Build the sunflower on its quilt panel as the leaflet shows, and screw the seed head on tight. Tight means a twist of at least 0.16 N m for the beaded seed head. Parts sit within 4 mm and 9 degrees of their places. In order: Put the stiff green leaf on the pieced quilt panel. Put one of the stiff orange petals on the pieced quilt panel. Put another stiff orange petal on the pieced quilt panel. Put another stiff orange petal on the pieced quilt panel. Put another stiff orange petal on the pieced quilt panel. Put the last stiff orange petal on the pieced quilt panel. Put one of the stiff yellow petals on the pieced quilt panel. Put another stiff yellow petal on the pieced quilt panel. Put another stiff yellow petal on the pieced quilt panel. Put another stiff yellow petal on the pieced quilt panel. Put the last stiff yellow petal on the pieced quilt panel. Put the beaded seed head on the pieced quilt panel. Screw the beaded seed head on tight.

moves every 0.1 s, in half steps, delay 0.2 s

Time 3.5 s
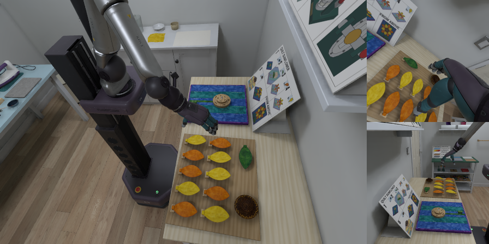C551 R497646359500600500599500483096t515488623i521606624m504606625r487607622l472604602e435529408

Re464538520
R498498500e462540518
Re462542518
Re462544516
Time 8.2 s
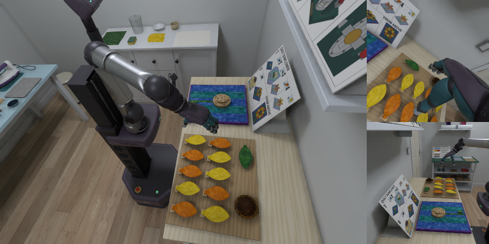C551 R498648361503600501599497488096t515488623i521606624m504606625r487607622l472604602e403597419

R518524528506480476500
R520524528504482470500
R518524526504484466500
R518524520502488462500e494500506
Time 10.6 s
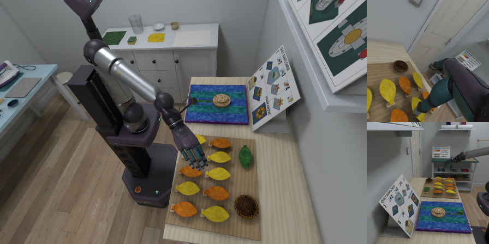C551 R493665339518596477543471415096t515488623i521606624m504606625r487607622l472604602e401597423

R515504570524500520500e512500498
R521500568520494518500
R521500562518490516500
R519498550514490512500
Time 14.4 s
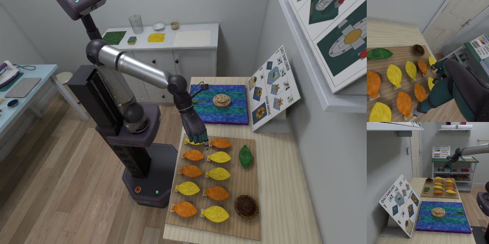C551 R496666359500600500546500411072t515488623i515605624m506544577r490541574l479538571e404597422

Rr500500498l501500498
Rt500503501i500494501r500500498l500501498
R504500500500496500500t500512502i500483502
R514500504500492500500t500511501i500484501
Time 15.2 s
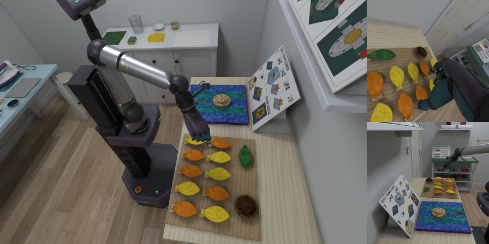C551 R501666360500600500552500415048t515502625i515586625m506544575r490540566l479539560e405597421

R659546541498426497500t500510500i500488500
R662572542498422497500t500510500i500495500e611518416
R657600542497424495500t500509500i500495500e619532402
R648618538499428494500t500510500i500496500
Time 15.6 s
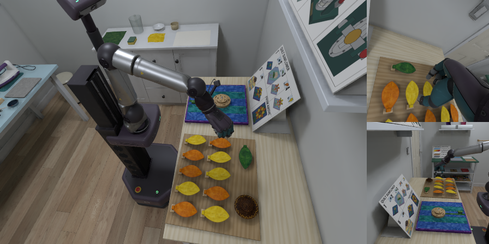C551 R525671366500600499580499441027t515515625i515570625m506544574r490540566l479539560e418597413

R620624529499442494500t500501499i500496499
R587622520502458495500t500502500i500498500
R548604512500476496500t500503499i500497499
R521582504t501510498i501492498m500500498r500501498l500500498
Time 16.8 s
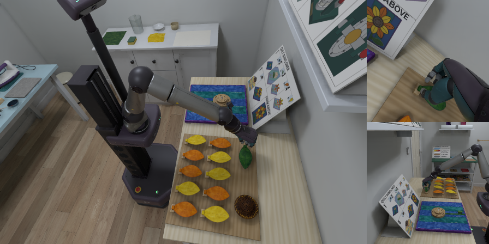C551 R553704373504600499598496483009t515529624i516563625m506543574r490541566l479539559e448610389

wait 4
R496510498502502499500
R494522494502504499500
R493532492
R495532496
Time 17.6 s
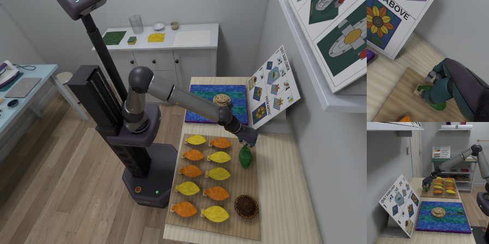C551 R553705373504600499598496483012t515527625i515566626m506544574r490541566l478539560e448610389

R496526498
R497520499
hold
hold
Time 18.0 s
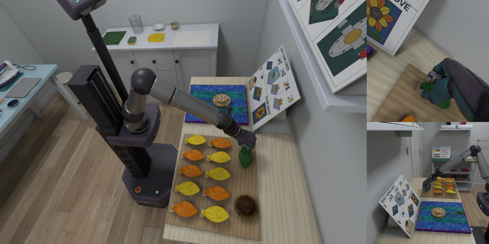C551 R552710372504600499598496481012t515527625i515566626m506544574r490541566l478539560e450611388

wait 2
R499500503
R500500504t500507500i501495500
hold
R499500503t500507500i501494500
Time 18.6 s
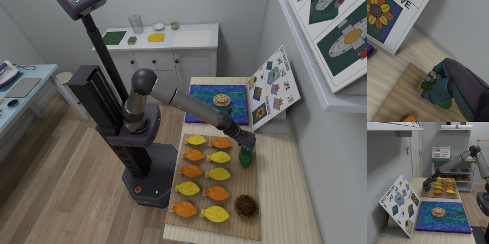C551 R552711372504600499598496481012t515527625i515566626m506544574r490541566l478539560e450612388

Ri500494500
Rt500505499i500497499
Rt501510497i501492497m500500498r500500498l501500498
Rt501516495i502487495m500500497r500500497l501500497
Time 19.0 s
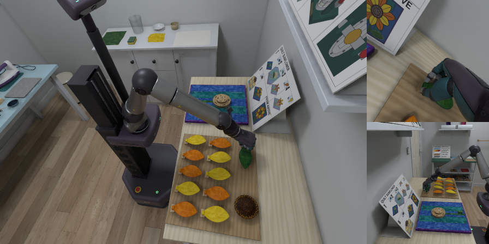C551 R553712373504600499598496481004t515533625i516561626m506544574r490541566l478539560e451612389

Rt501516494i502486495m500500497r500500497
Rt501517494i502485495m500500497r500500497l501500497
R500494500m500500497r500500497
R500486500m500500497r500500497l500500498
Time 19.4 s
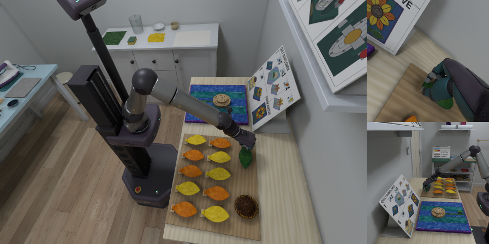C551 R552712373504600499598496481003t515534625i516560625m506544572r490541564l479539557e451612389

R500464500m500500497r500500497l500500498
R498442501
R494424506t502516495m500500497r500501497l500501498
R487418517498500501500
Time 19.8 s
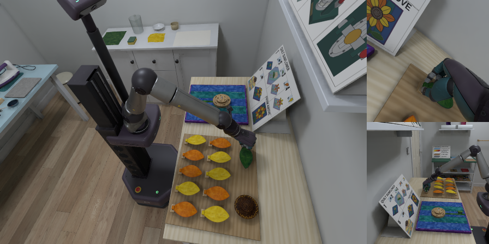C551 R553710373504600499598496481003t515534625i516560626m507544568r490540560l479539555e450611389

R472424539m500500497l500501498
R453438568498498501500m500500497r499501498
R431460597498498501500
R417478616497498499500
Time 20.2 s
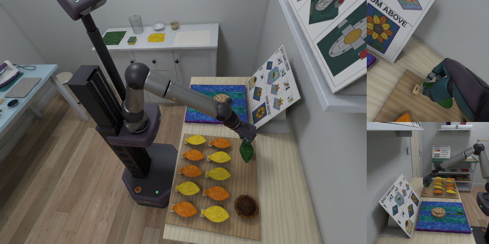C551 R551697375504600499598496481003t515535625i515560626m507544565r490541557l479540552e444607393

R408490630496498500500m500501499r500502499l500501499
R406498634
R406500634497498502500
R407502631
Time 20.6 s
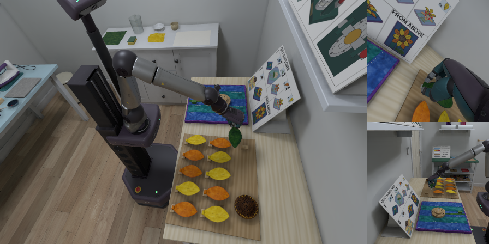C551 R539692393504600497598495483003t515535625i515560626m507544563r490542556l478541551e431600406

R406502630497498502500
R406504630
R405504632498498501500
R404504635498498501500
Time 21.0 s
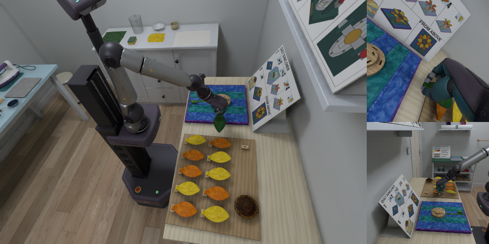C551 R523692416504600495599495484003t515535625i515560626m507545562r490543555l478542551e417597416

R406500634497498502500
R408498630
R415496617
R426500600498500501500
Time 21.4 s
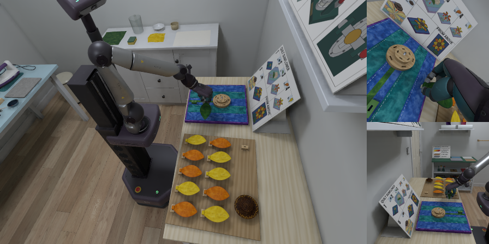C551 R507693438504600493599495485003t515535625i515560626m507545562r490543555l478542551e406597417

R448510571
R467524544
R486538520
R495546507501498502500
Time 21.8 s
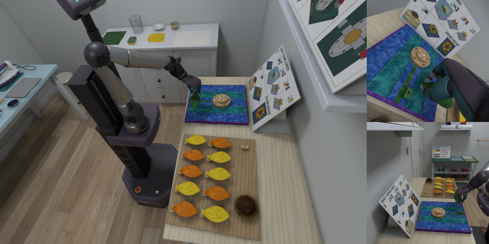C551 R495693456504600491599495485003t515535625i515560626m507545562r490543555l478542551e404597417

R498540501
R499528498
hold
hold
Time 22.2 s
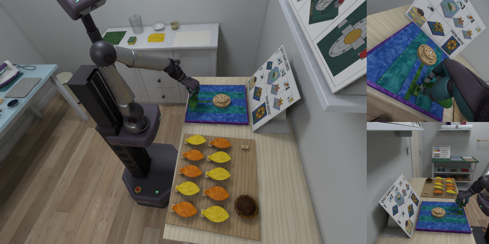C551 R493700459503600491599496486003t515535625i515560626m507545562r490543555l478542551e410597417

hold
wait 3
R500500496
hold
R500500496
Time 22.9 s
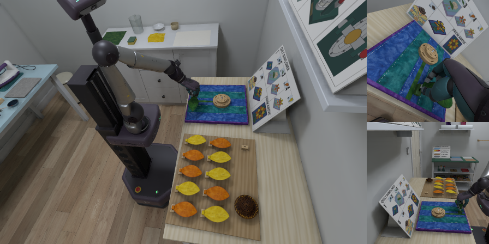C551 R493702459503600492599496486003t515535625i515560626m507545562r490543555l478542551e412597417

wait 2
R498502497
R496504493501502497500
R495508491
R492510491502504496500
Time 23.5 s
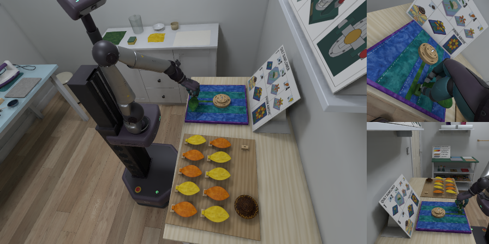C551 R493702458503600492599496486003t515535625i515560626m507545562r490543555l478542551e412597417

R493510492502504496500
R493510492502502496500
R496510493
R498512497
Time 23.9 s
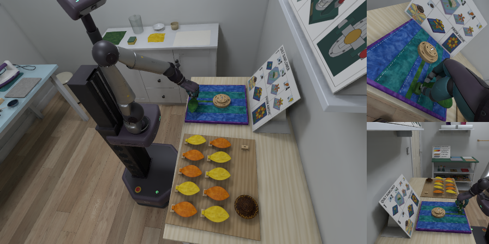C551 R492703457504600493599494484003t515535625i515560626m507545562r490543555l478542551e412597417

R499512498
R499514498
R499514498
R499514498
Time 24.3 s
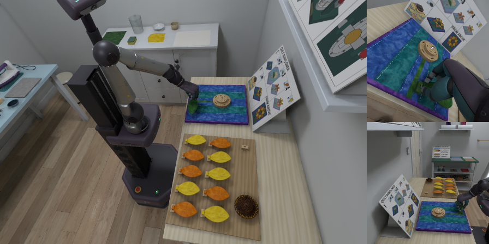C551 R492705457505600493598494484003t515535625i515560626m507545562r490543555l478542551e413597417

R499514498
R499514498
R499512498
R499500498
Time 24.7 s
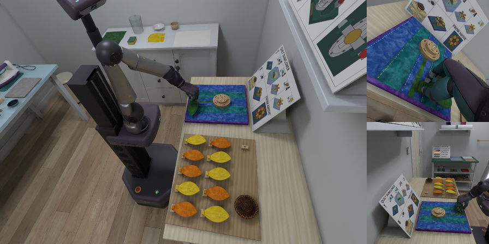C551 R492708457505600493598494484003t515535625i515560626m507545562r490543555l478542551e416597418

hold
hold
hold
hold
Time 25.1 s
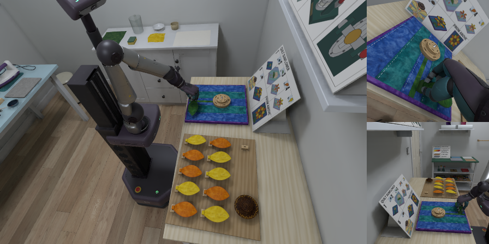C551 R492708457505600493598494484003t514535624i515560626m507545562r490543555l478542551e416597418

Rt502511497i502488496
Rt501504499i501496499
Rt500499500i500501500
Rt500497500i500503500
Rt500496500i499505500
R499498498i499504500
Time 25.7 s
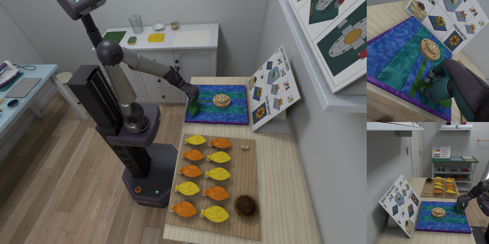C551 R492708457505600493598494484005t514533625i516561626m507545562r490543555l478542551e416597418

Rt500497500i499501500m500500502r500499501l500499501
Rr500499502
Rm500499507r500498506l500499504
R499492498t501500500m500497506r500499504
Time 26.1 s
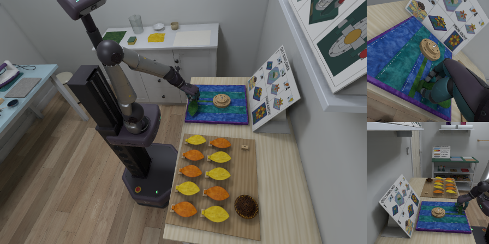C551 R492708457505600493598494484011t514530625i515566626m507545563r490543556l478541551e416597418

R499484498m499499507r500498506l501499506
R499462498m499500505r500499505
R501442497l501499504
R504430486500504500500m500500502r500500502
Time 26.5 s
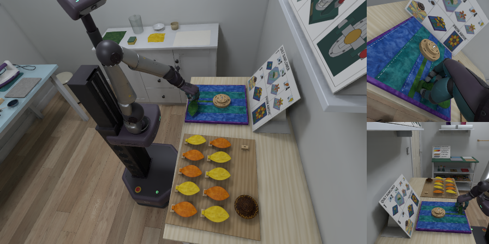C551 R492707457505600493598494484010t515529625i515565626m507543570r490541561l478540555e415597418

R507430468500512500500r500500501
R512448431500524500500m500501501
R518466398502534499500t500499500i500501500m500501501
R520486362503544501500
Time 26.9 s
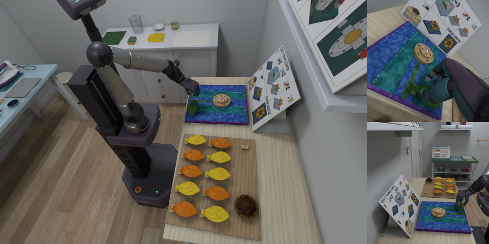C551 R493697455505600493598494481010t515529625i515565626m506543573r490540566l479539559e405597417

R518496338503550501500
R516502321502552499500
R513504309502552499500
R506502296500552500500
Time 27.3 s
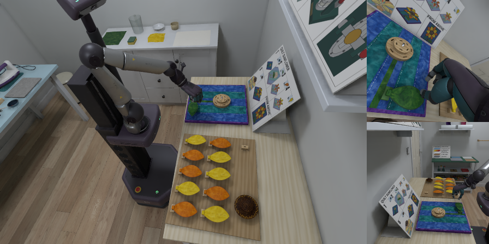C551 R496693435503600493591494460012t515528625i515566626m506544574r490540566l479539559e398598417

R496498286500552500500
R481494281499552498500
R467492280499552498500
R452494286499552498500
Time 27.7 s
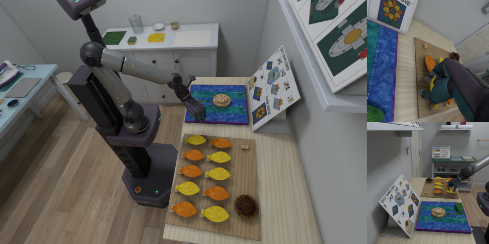C551 R498694402501600494575495434012t515528625i515566626m506544574r490540566l479539559e399598420

R441500292499554498500
R432502304499554498500
R428502313499552498500
R425500324499552498500
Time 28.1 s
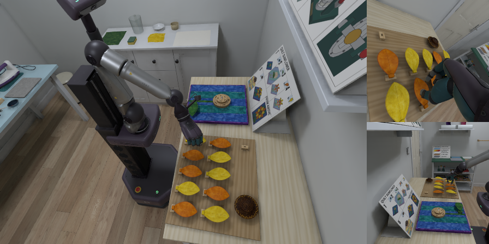C551 R491693367500600494552495415012t515528625i515566626m506544574r490540566l479539559e404597420

R423498332499552498500
R422498342499552498500
R421500354499552498500
R425502368499552498500
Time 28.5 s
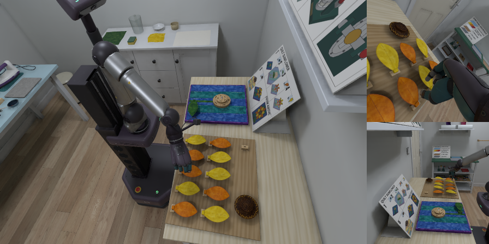C551 R479693337500600495524495403012t515528625i515566626m506544574r490540566l479539559e414597416

R429506384499550498500
R442518406499542498500
R456532431500532500500
R473548460498520501500
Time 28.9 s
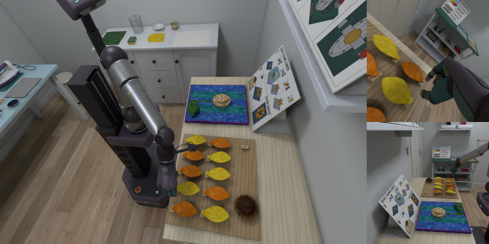C551 R467693314499600496495496400012t515528625i515566626m506544574r490540566l479539559e423598407

R487554482
R495546496
R499532498
hold
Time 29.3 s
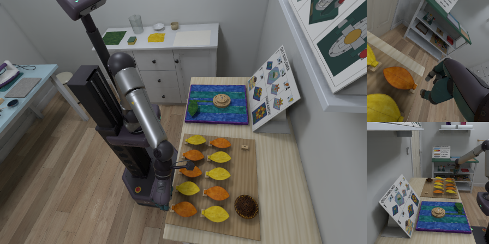C551 R461700305499600496480496402012t515528625i515566626m506544574r490540566l479539559e431601400

hold
hold
hold
hold
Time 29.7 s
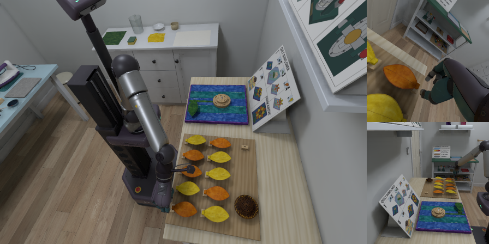C551 R461704304499600495480495402012t515528625i515566626m506544574r490540566l479539559e433602398

hold
R500498504
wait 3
R498500501
hold
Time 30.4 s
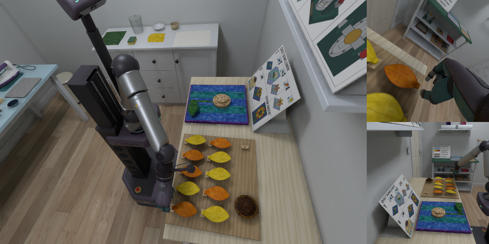C551 R461704305499600495480495402012t515528625i515566626m506544574r490540566l479539559e433602399

hold
R504514495502500499500
R509526492502498499500
R510536494
R505534497
R501526502
R498518501
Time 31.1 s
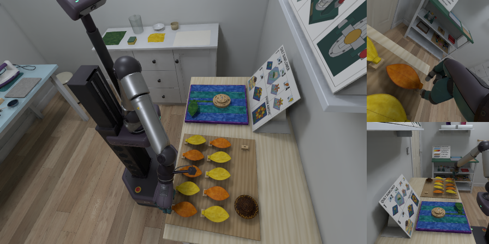C551 R463708304499600496481496402012t515528625i515566626m506544574r490540566l479539559e436603397

R498510501
hold
hold
hold
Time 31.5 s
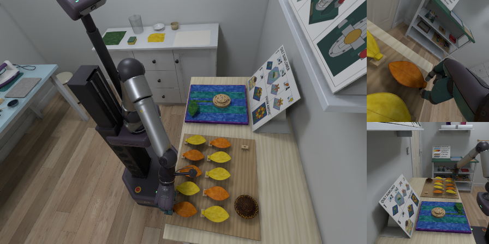C551 R463712304499600496481496402012t515528625i515566626m506544574r490540566l479539559e438604395

Rt500506500i501493500
hold
Rt500506500i501492500
Rt500506499i500497499
Ri501492497
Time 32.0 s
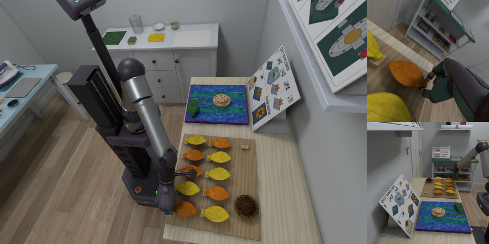C551 R463712304499600496481496402006t515532625i516561626m506544574r490540566l479539559e439604395

Rt501511496i502487495m500500497r500500498l500501498
R498498501t502515494i503483494r500500497l501500497
R498494501m500500497r500500497l501500497
R498484501i502485495m500500497r500500497l501500498
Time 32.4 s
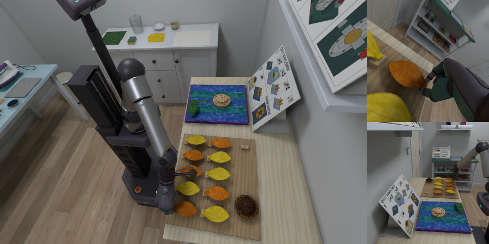C551 R463712304499600496481496402004t515533625i516560626m506544574r490540565l479539559e438604395

R499462503m500500497r500500497l500500498
R500440504t501514496m500500497r500500497l500500498
R501422511500496500500
R507414521502490499500m500500497r500501497l500501498
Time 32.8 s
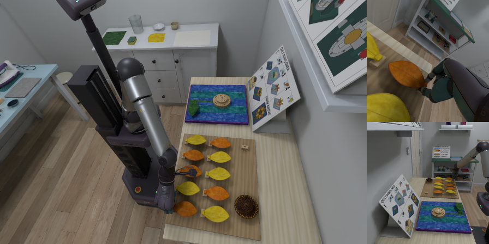C551 R463710304499600496481496402003t515534624i516559626m506544569r490540561l479539555e437603396

R520426551501476497500
R533444582501460497500
R547468616499444498500m500500497r500501498l500501498
R555484637499434498500
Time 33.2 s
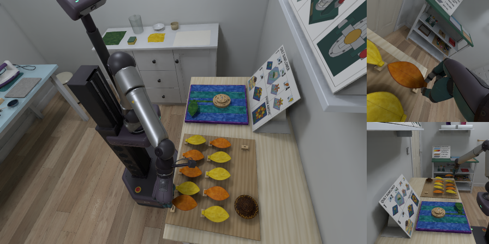C551 R465697307500600496486496401003t515533624i516559626m506544566r490541558l479540553e428600402

R560492650501428497500
R563496655501426497500m500501499r499501499l500501499
R567498658501426497500
R569502658502426499500
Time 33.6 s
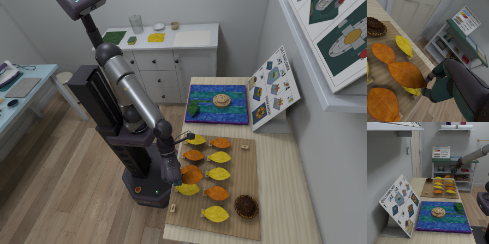C551 R473693328502600496521496402003t515533624i516559626m507544564r490542556l478541551e415597414

R569502658503426498500
R568502659503426498500
R566502660503426498500
R564502661503426498500
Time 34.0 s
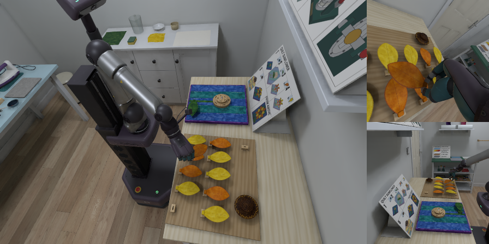C551 R485692355504600497560496420004t515533624i516559626m507545563r490542556l478542551e403597422

R567500662505424497500
R569500661505424497500
R569500661505426497500
R567500662504426500500
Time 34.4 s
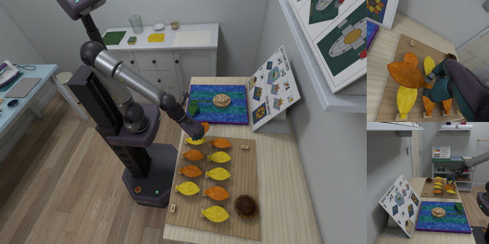C551 R496693381505600500588496452004t515533624i516559626m507545563r490542556l478542550e397598421

R564498661504426500500
R562498662504426500500
R561498663504426500500
R559500664504424500500
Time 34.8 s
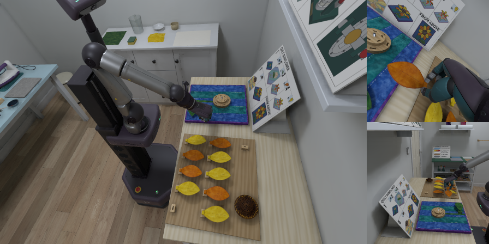C551 R507693408504600504600496493004t515533624i516559626m507545563r490542556l478542550e403597417

R558498663504424500500
R558498658506426499500
R553498647506432499500
R549502631504438500500
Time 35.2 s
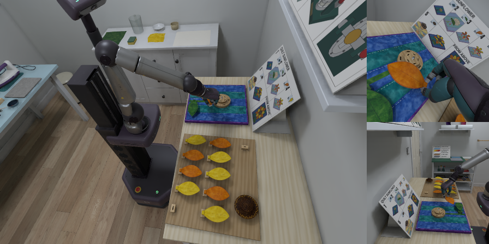C551 R517693435501600506593497536004t515533624i516559626m507545563r490542556l478542550e416597418

R536514597504454500500
R525530564503470501500
R513544532
R505552513
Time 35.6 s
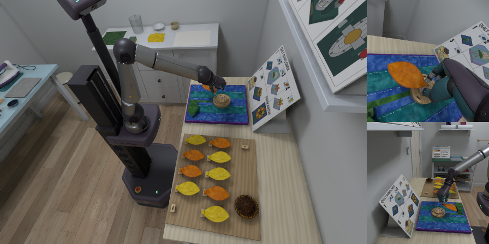C551 R525693458498600508574496567004t515533624i516559626m507545563r490542556l478542550e432599422

R501544502
R499530498
hold
hold
